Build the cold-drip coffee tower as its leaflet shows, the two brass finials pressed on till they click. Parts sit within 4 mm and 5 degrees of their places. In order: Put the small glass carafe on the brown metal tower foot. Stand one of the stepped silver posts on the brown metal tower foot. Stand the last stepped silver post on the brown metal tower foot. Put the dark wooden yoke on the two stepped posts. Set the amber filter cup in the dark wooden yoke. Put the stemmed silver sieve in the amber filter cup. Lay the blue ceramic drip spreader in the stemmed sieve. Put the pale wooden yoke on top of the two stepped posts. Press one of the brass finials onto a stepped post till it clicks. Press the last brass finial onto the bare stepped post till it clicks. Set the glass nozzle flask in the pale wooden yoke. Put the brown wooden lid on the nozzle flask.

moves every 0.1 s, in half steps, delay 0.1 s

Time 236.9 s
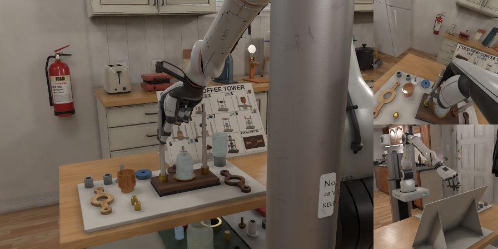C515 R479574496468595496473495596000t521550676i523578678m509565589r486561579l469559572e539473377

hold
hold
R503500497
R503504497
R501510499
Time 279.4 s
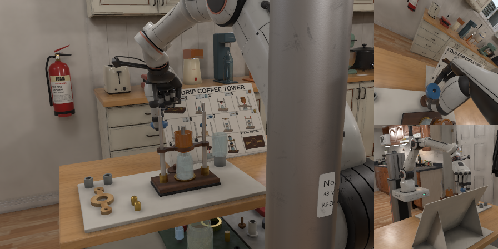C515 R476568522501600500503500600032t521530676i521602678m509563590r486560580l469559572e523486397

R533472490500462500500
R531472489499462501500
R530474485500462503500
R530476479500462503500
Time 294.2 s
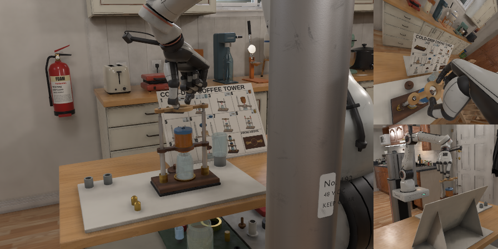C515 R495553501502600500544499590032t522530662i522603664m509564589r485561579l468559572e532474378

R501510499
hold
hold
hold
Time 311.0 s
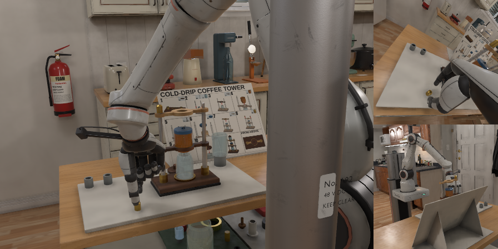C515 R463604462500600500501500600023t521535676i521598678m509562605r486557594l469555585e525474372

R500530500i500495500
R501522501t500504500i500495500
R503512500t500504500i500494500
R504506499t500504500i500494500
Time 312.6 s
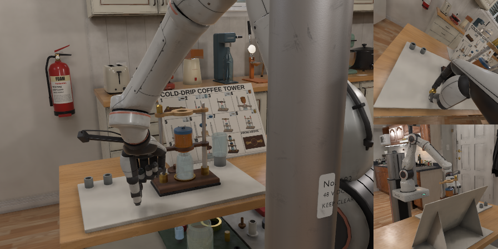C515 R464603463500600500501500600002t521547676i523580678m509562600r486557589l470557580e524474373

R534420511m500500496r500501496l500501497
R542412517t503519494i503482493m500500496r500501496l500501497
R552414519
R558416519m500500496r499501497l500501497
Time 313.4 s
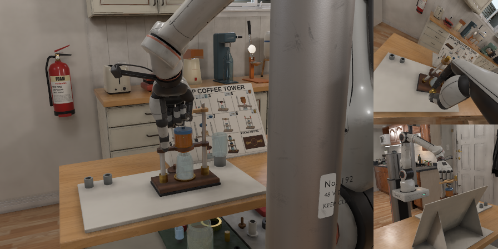C515 R485568471499600500501500600003t521547676i523580678m509563591r486559581l469559573e543469357

R561426541
R558428550
R556428560
R552436567
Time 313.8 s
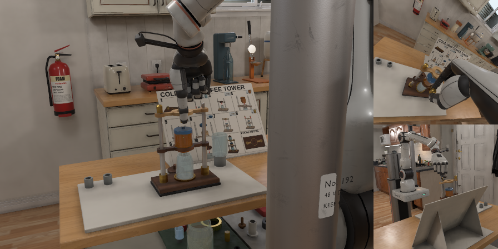C515 R498552481499600500501500600004t521547676i523580678m509564590r486560580l469559573e545468355

R549446572
R543452578501500499500
R536464574
R529478567
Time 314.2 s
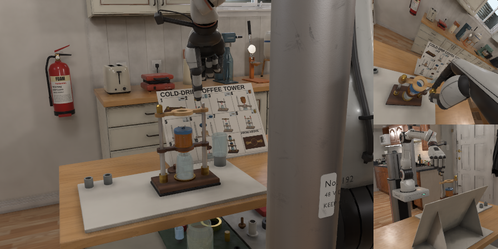C515 R507541497500600499501501600004t521547676i523580678m509564590r486560580l469559573e543470364

R522496551
R514512534
R510520518
R504520507
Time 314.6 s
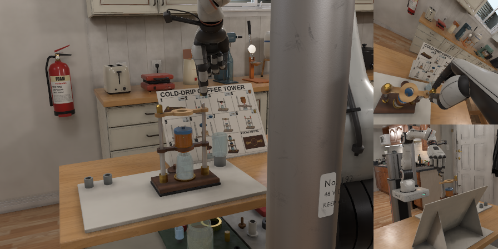C515 R512541508500600499501501600004t521547676i523580678m509564590r486560580l469559573e541472374

R501514499
R500504497t504519494i503483494r499501499
hold
hold
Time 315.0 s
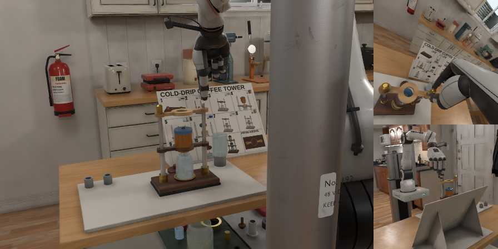C515 R512544509500600500501500600004t521547676i523580678m509564590r486561579l469559573e541472375

hold
hold
hold
R501498496
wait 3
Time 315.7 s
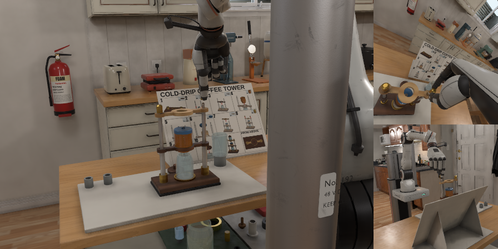C515 R512544508500600500501500600004t522548676i523580678m509564590r485561579l469559573e541472374

R501504496503500500500
R500508494507500499500
R500512494
R500512497503500500500
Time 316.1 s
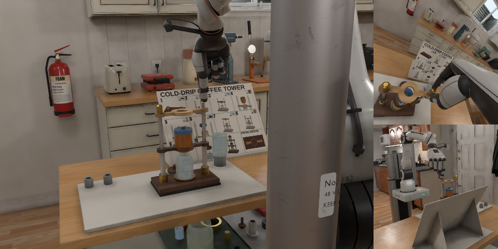C515 R512545508501600503501497600004t522548676i523580678m509564590r485561579l469559573e542472373

R503514497
R503514497
R504514499
R503516497
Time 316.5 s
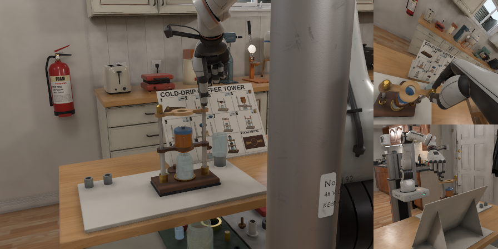C515 R512549508501600504501496600004t522548676i523580678m509564590r485561579l469559573e542471373

R501512499
R500508497
hold
hold
R501502499
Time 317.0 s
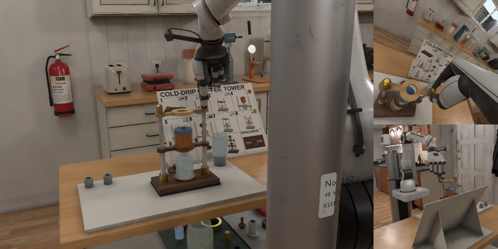C515 R512550508500600504501496600003t522548676i523580678m509564590r485561579l469559573e542471373

R500498497
R500496497
R500494497
R501494499
R501492499
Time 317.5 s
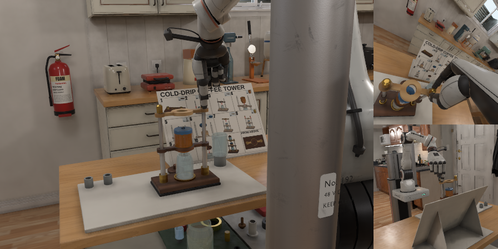C515 R512550508501600504501496600003t522548676i523580678m509564590r485561579l469559573e542472373

hold
hold
hold
R501498499t503514496i502486495
Rt501505499i501495499
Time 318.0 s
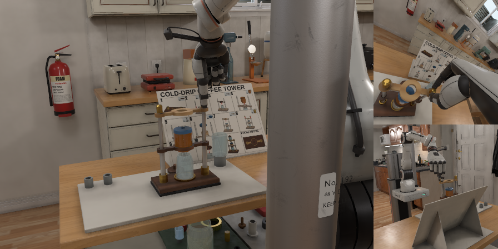C515 R512550508501600504501496600003t522548676i523581678m509564590r485561579l469559573e542472373

R503500497t500499500i500501500
R501496496t500499500i500501500
R500490497t500498500i500502500
R501480499t500498500
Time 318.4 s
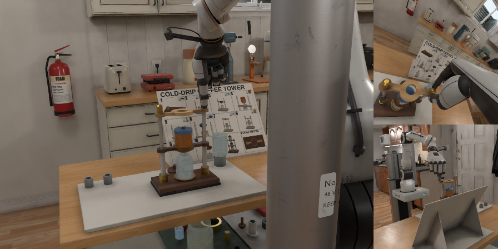C515 R512550508500600504501496600007t522546677i523583679m509564590r485561579l469559573e542471373

R506466506t500495499i499507499m500499502r500499502l500499502
R511458514t500490500i498513499m500501505r501496504l500500504
R520466531t500486500i499517499m500500507r500498508l501497507
R525482548t500483500i499517500m500498511r500499506l501499504
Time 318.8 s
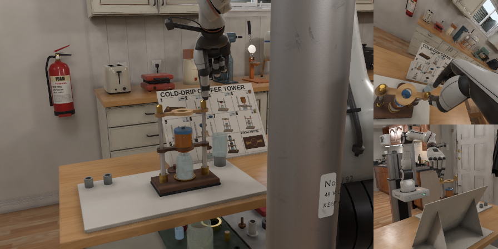C515 R513542510500600504501496600019t522538676i522592678m509564593r486558583l469559576e542472373

R534504565497500500500t500482500i500517500r500500504l501498506
R538522578t500482500i500517500m499500503r500500503l501498504
R538542581499500501500i500513500m499500504r500500503l501498504
R536556577t500496500r500500503l500500502
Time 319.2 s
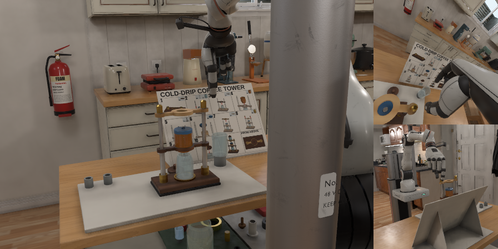C515 R520545526501600501501499600052t521516677i522615678m509563602r486557589l470556582e541476387

R532572564m500499503r500500503l500500502
R525582548501500501500r500500503
R518586530
R511584517501502499500
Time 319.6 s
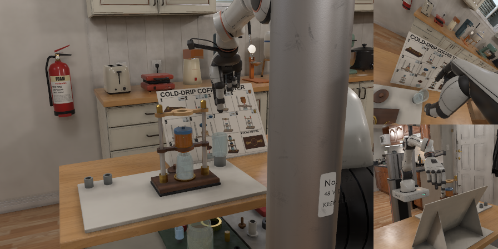C515 R526561539500600499500501600055t521514676i521619678m508562605r486557593l469555585e542485402

R504574507
R500558503503500500500
R500540500
R501524499
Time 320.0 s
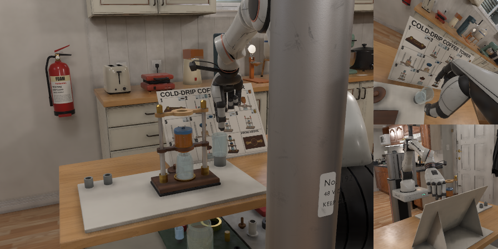C515 R527576541500600500501500600055t521514676i521619678m508562605r486557593l469555585e542489407

R500508497
R500500497
hold
hold
R499506499t500505500i500495500
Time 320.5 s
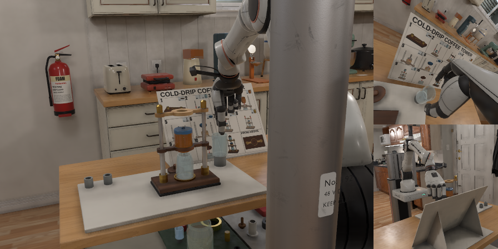C515 R527579541500600500501500600055t521514676i521619678m508562605r486557593l469555585e542489407

R499516499
R499530499t500505500i500495500
R497536500t500504500i500495500
R497538497t500504500i500495500
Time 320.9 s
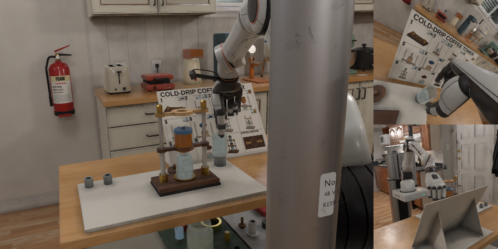C515 R527582541500600500501500600048t522519677i521614678m508562605r486557593l469555585e542490408

R500534497t500504500i500495500
R501524496t500504500i500495500
R503514497t500504500i500495500
Rt500504500i500495500
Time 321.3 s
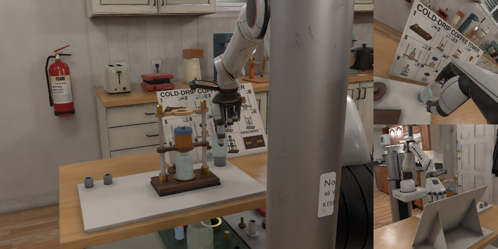C515 R527590541500600500501500600040t522524677i522608678m509562605r486557593l469555585e541492410

R501500499t500504500i500495500
Rt500505500i500495500
Rt500505500i499500500
Rt500501500i500499500
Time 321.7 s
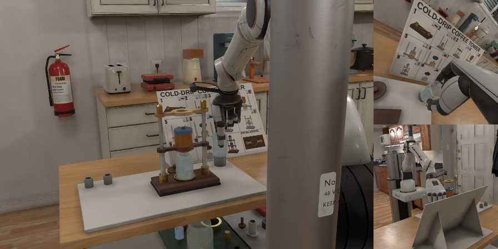C515 R527591541500600500501500600033t522529677i522603678m509562605r486557593l469555585e541492410

Rt500506499i500493499m500500499r500500499l501500498
Rt501512498i502485497m500500495r500500496l501501496
R500496500t501517497i502481496
R501488499m500500495r500500496l501501496
R501476496t501518497m500500496r500500496l501501496
